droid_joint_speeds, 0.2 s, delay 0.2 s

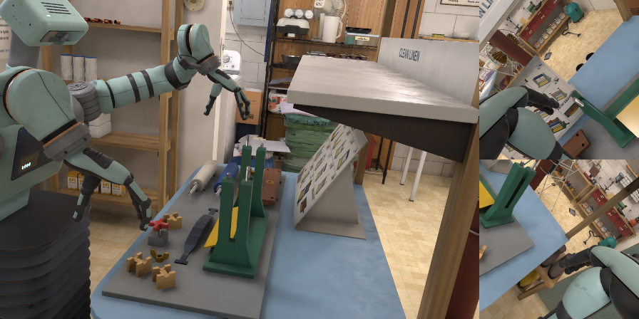R joints 76 110 -44 118 119 -74 48, 486 -354 217, 0 0 -100, 99 17 0, 81, tips 13 -10 103, 18 89 104, 3 90 105. L joints 107 65 -52 104 118 -120 102, 553 157 287, 0 0 -100, -100 0 0, 81, tips 13 10 103, 18 -89 104, 3 -90 105. Torso joints 155. Base. Camera 745 -881 504, -13 94 -30, 98 16 8

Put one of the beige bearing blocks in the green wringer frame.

[0.02, 0.04, 0.02, 0.06, 0.01, -0.01, 0.04, 0.00, 0.000, 0.000, 0.000, 0.000, 0.000, 0.000, 0.000, 0.000, 0.000, 0.00, 0.06, 0.02, 0.07, 0.03, 0.00, 0.02, 0.00, 0.000, 0.000, 0.000, 0.000, 0.000, 0.000, 0.000, 0.000, 0.000, 0.000, 0.000, 0.000, 0.00]
